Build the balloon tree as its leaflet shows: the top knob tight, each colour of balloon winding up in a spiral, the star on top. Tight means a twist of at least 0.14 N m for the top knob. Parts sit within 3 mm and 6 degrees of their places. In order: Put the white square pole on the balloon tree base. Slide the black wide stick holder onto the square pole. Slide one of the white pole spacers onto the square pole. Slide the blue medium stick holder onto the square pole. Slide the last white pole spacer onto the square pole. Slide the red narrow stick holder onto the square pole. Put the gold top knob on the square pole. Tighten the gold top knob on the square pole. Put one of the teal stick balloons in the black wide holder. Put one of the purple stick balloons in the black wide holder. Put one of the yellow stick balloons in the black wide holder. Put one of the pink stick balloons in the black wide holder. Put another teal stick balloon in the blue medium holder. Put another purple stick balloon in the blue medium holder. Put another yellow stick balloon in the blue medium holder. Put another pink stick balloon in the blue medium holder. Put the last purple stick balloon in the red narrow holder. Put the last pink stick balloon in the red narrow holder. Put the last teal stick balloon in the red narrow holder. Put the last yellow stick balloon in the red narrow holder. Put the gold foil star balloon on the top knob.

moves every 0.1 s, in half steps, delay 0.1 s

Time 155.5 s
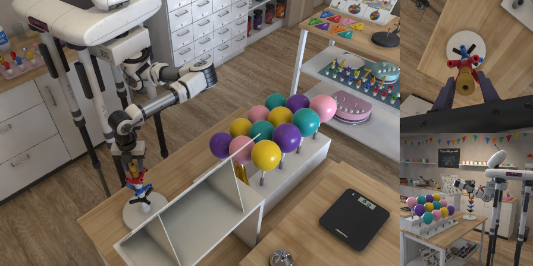C544 R430739450500600500600500507042e496680511

R500502500500388500500e500500500
R500500500498388499500e502502501
R500500500498390499500e499496502
R500500500500390500500e500500500
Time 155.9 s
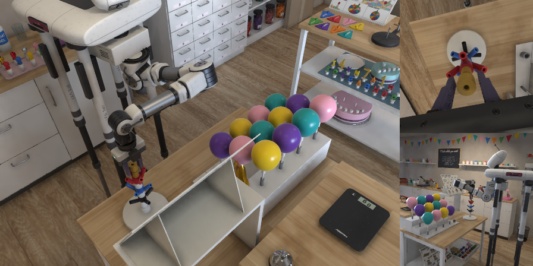C544 R430739449500600499564500577042e496680511

R500498500500396500500e500500500
R500500500500432500500
hold
R500500500
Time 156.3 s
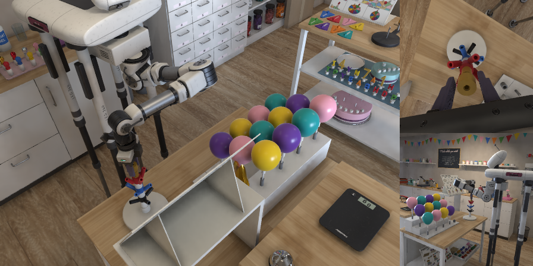C544 R430739449500600500510500600042e496679512

R500500500500500500496
hold
R500500500
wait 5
R500500500500500500496
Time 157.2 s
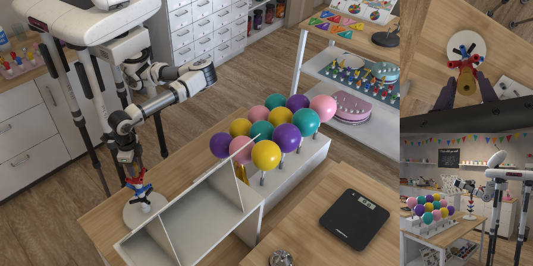C544 R430739449500600500510500600038e496679512

hold
R500500500500500500496
hold
R500500500500500500496
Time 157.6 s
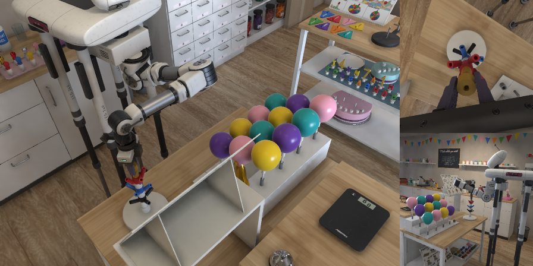C544 R430739449500600500510500600031e496679512

hold
R501500498500500500496
R500502500
R500504500500508500500
R500504500500546500500
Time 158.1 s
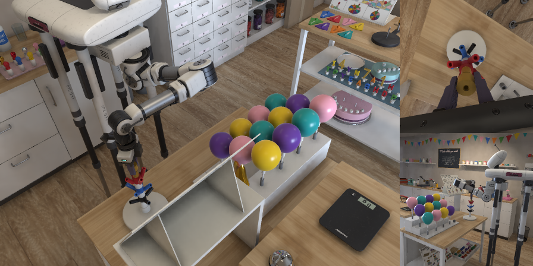C544 R430739449500600500510500599030e496679512

R500504500500586500500
R500504500500608500500
R500504500500614500500
R500504500500614500500
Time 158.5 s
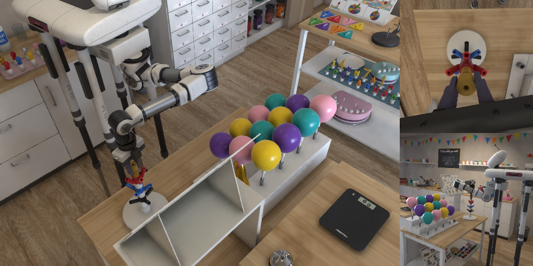C544 R430739450500600499565500576030e497683511

R500504500500614500500e503538488
R500504500501614498500
R500504500501614498500
R500504500500612500500
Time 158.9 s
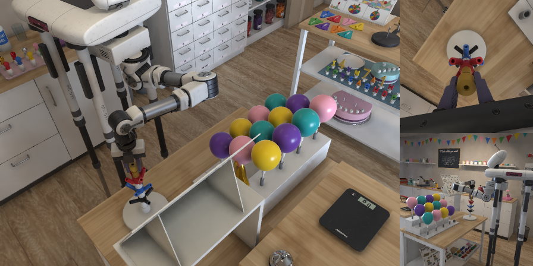C544 R430739450500600500600500505030e498690509

R501504498500612500500
R501504498500614500500
R502504501500614500500e499496502
R503504499500614500500
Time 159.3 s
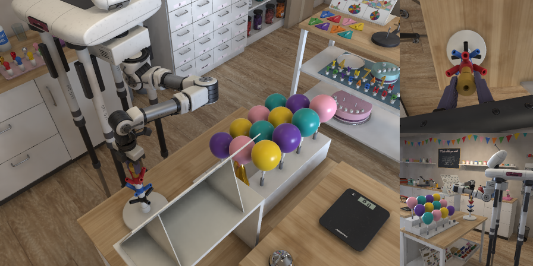C544 R430739450499600500572500431030e498695508

R503504499501614498500
R503504499501614498500e499504497
R503504499500614500500e501492503
R503504499500612500500
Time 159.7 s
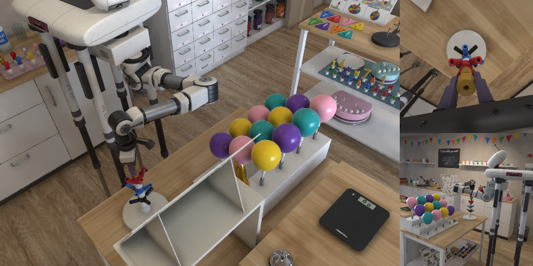C544 R430739450500600500500500400030e498695507

R501504498500612500500
R501502498500614500500e501492503
R501502498500614500500
R502502497500614500500
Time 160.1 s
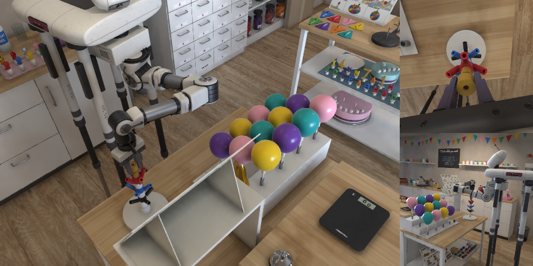C544 R430739450500600500427500431030e498695508

R502502497500614500500e501510498
R502502497500612500500e501484506
R502502497498612499500
R501502498498612499500
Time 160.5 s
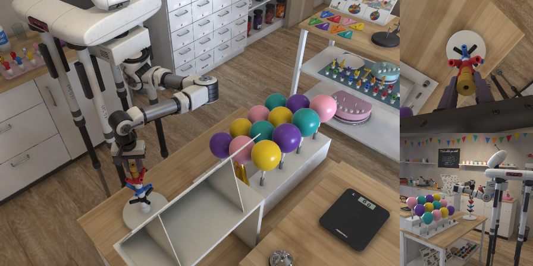C544 R430739450500600500400500506030e498694508

R501502498500606500500
R501502498500568500500
R501502498500528500500
hold
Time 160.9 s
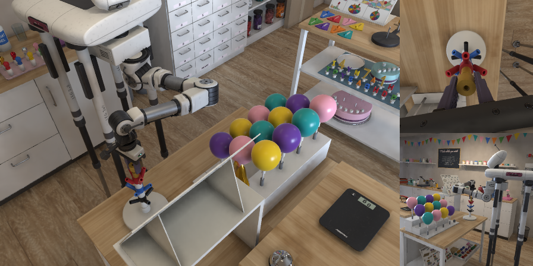C544 R430739449500600500421500561030e498697507

hold
R501502498500498500514
R501502498500498500512
hold
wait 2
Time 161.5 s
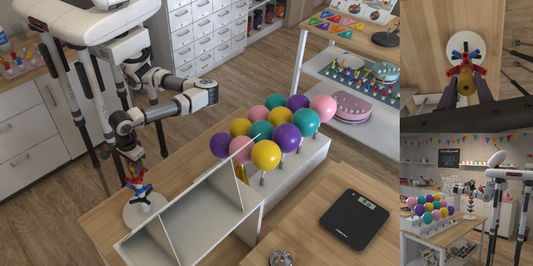C544 R431739449500600500421500562038e498698507

hold
hold
R500498500
R500496500500494500500
R500496500500456500500
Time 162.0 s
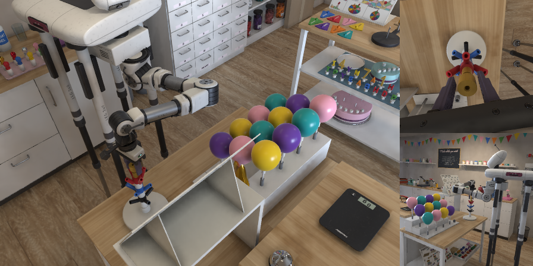C544 R431739449500600500421500561042e498697507

R500498500500414500500
R500500500500394500500
R500500500500390500500
R500500500500388500500
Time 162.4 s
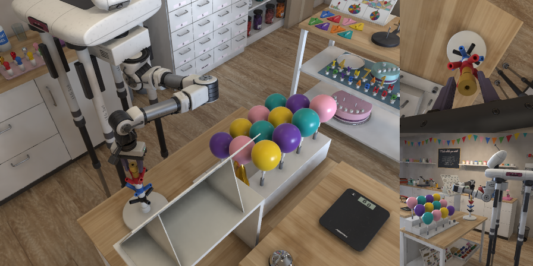C544 R431739449500600500400500506042e498694508

R500500500500388500500
R500500500500390500500
R500500500500390500500
R500500500500388500500
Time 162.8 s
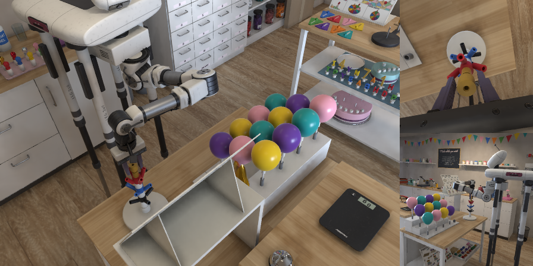C544 R431739450500600500427500432042e498688509

R500498500500388500500
R500500500500388500500
R500500500499390502500e497484505
R500500500499390502500e501498503
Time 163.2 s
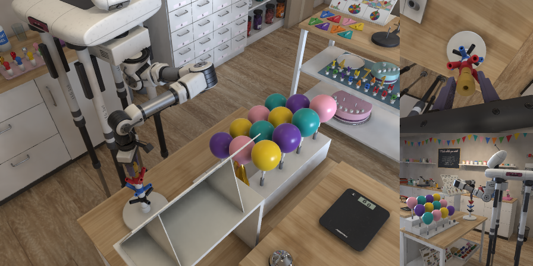C544 R431739450501600500499500400042e496681511

R500500500500390500500
R500500500500388500500e499504497
R500500500500388500500
R500500500500390500500e498498499
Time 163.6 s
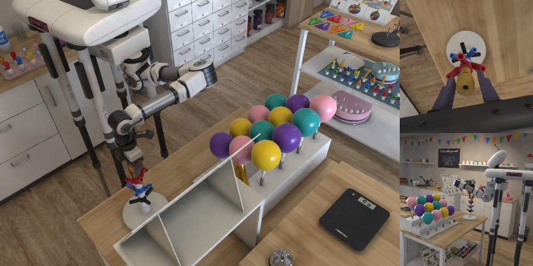C544 R430739450500600500571500430042e496680511

R500500500500390500500e501504498
R497500501500388500500e500500500
R500500500500388500500e503508499
R502500501500388500500e502504501
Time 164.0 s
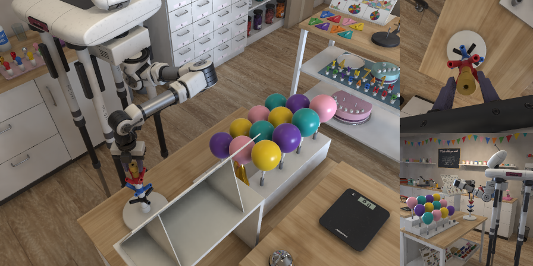C544 R430739450500600500600500503042e496680511

R500500500500390500500e499496502
R500500500500390500500e500500500
R500500500500388500500e498498499
R500500500500388500500e500500500
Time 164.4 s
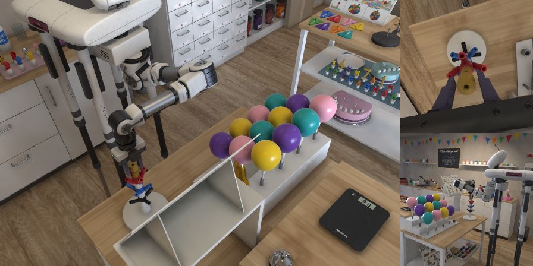C544 R430739449500600500568500574042e496680512

R500500500500396500500e501504498
R500500500500434500500
hold
R500500500501496498500
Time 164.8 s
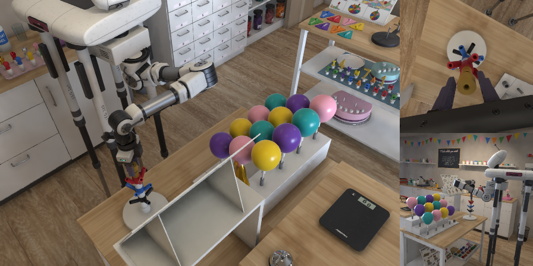C544 R430739449500600500514500599042e496680512

R500500500500500500496
hold
hold
R500500500500500500496
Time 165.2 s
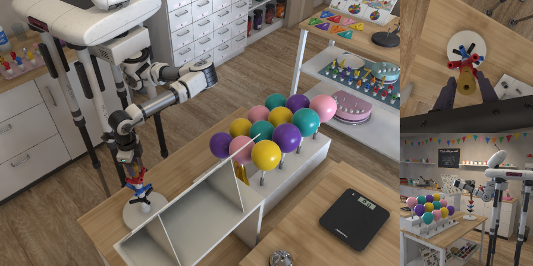C544 R430739449500600500514500599038e496680512

R500500500500500500496
R500500500500500500496
R500500500500500500496
R500500500500500500496
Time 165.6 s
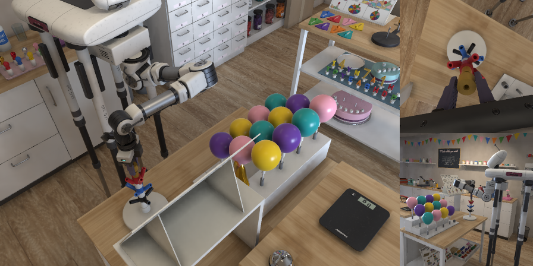C544 R430739449500600500514500599030e496680512

R500500500500500500496
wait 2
R500502500
R500504500500508500500
R500506500500546500500
R500506500500586500500
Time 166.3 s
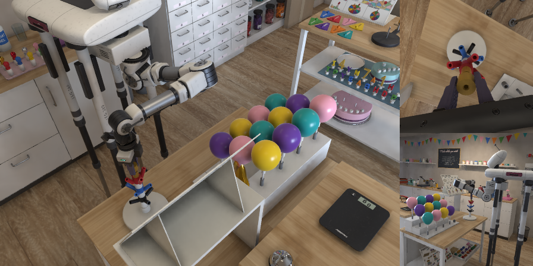C544 R430739449500600500516500599030e496680512

R500506500501606498500e505536489
R500504500501612498500
R500504500500612500500
R500504500500612500500
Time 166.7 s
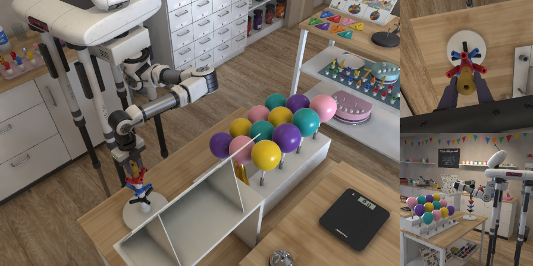C544 R430739450500600500575500566030e497686510

R500504500500612500500
R500504500500612500500e501536488
R500504500500612500500
R500504500500614500500
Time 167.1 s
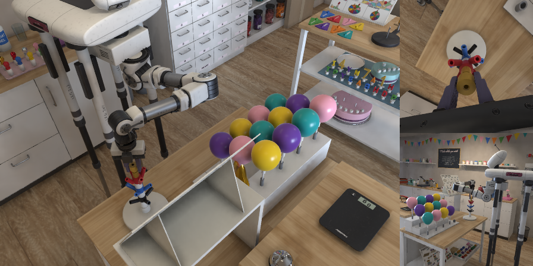C544 R430739450500600500600500492030e498692508

R500504500500614500500e501496503
R500504500500612500500
R503504499500612500500
R503504499500612500500e499510497
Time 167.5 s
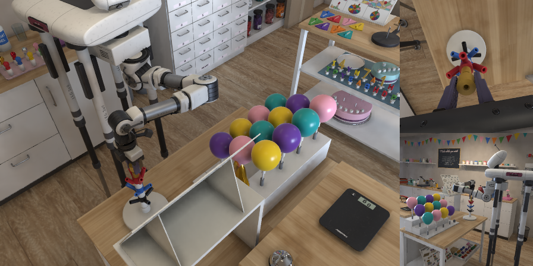C544 R430739450500600500563500423030e498694508

R503504499500612500500e499484504
R503504499500612500500
R503504499500612500500
R503504499500612500500e499516494
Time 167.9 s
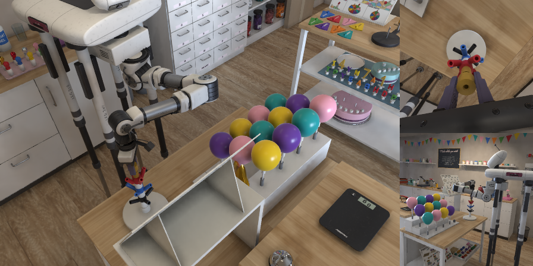C544 R430739450499600500488500401030e498694508

R503504499498612499500e499490502
R504504498498612499500
R502504497500612500500
R502504497501612498500e500498500
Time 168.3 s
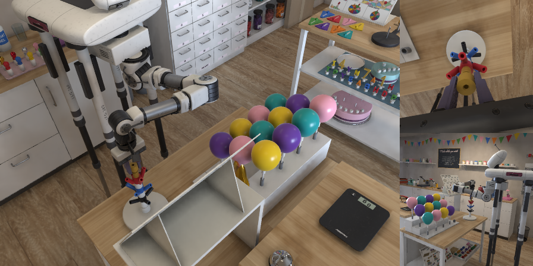C544 R430739450500600500420500440030e498695508

R501504498500612500500e499484504
R501502498500612500500
R502502497500612500500
R501502498500604500500
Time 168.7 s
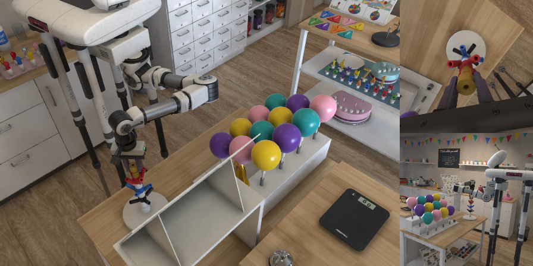C544 R430739450500600500401500516030e498694508

R501502498498568499500
hold
hold
R501502498500500500500
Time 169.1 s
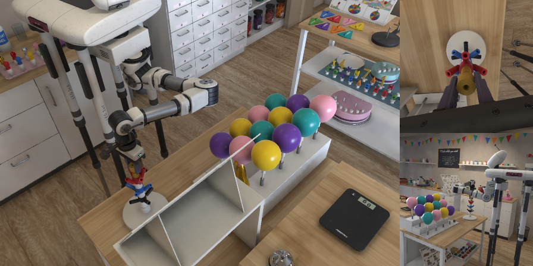C544 R430739450500600500421500561030e498697507

hold
hold
R501502498500500500514
R501502498500500500512
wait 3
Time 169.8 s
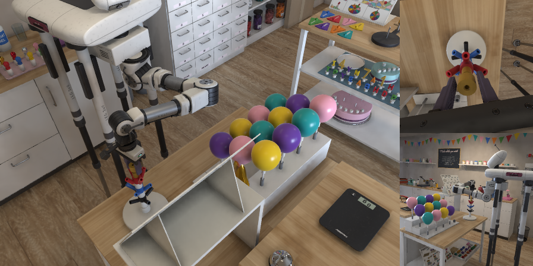C544 R431739449500600500421500562044e498698507

R498498499
R498496499500492500500
R500496500500454500500
R499498502500414500500
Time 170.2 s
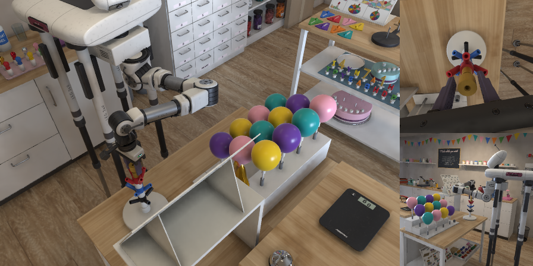C544 R430739449500600500420500560042e498697507

R499500502500394500500
R500500500500390500500
R500500500500388500500
R500500500500388500500
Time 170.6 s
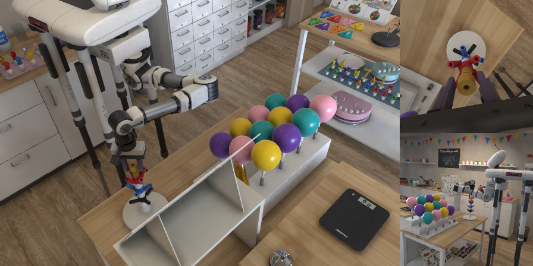C544 R431739449500600500400500495042e498692508

R500500500500390500500
R500500500500390500500
R501500498500388500500
R501498498500388500500
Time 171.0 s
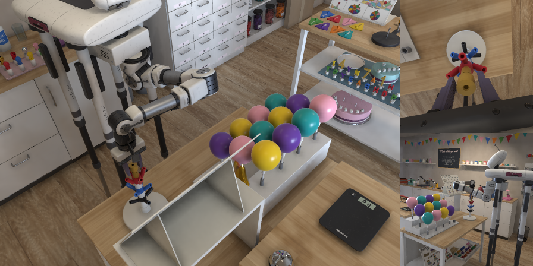C544 R430739450500600500434500425042e497686510

R502500501500390500500
R500500500500390500500
R500500500500388500500e502496504
R500498500500388500500e503504499
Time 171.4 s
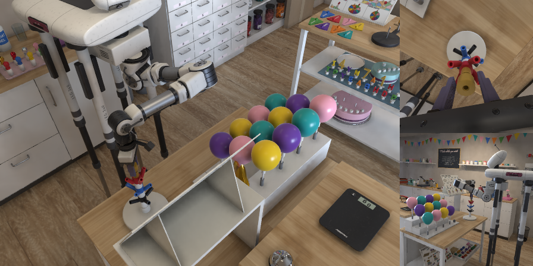C544 R430739450500600500509500400042e496679512

R500500500500390500500e504512498
R500500500498390499500e502504501
R497500501498390499500
R500500500500388500500e500500500
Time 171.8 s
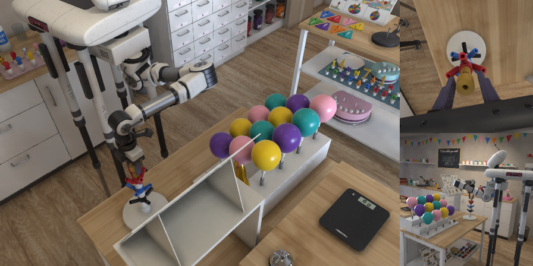C544 R430739450500600500578500438042e496681511

R500500500500388500500e503504499
R500502500499388502500e501496503
R500500500500390500500e502502501
R502500501500390500500
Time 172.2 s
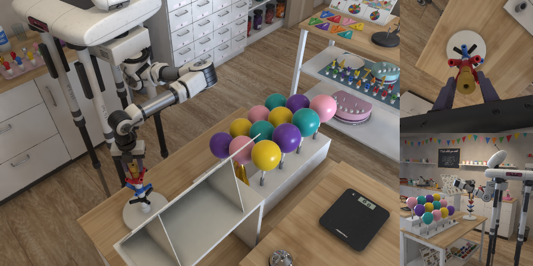C544 R430739450500600500599500513042e496679512

R500500500500388500500e502510497
R500500500500388500500e501504498
R500500500500390500500e498498499
R500500500500396500500e501506498
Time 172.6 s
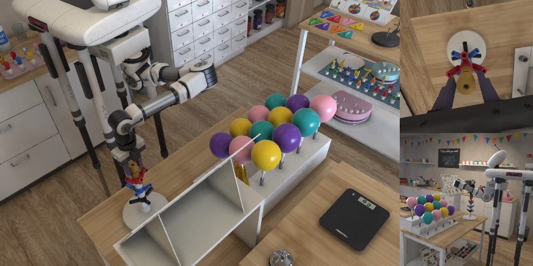C544 R430739449500600500559500581042e496680511

R500500500500434500500
R500500500500474500500
hold
R500500500500500500495
